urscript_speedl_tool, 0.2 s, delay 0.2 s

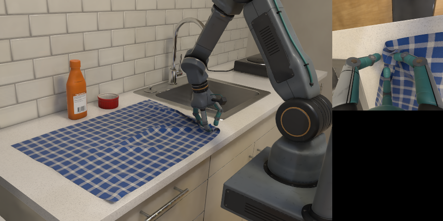R 185 483 1126, 30 95 9, -91 31 -26, 36, tips 0 -27 146, 23 11 145, -23 11 146. Camera 1412, 2 36 93, 100 -5 0

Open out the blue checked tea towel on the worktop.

speedl(in_tool([0.001, 0.004, -0.004, 0.00, 0.00, 0.00]), a=5)
rq_move(208)
set_thumb([0.000, 0.011, 0.002])
set_index([-0.006, -0.008, 0.004])
set_middle([0.010, -0.008, -0.003])
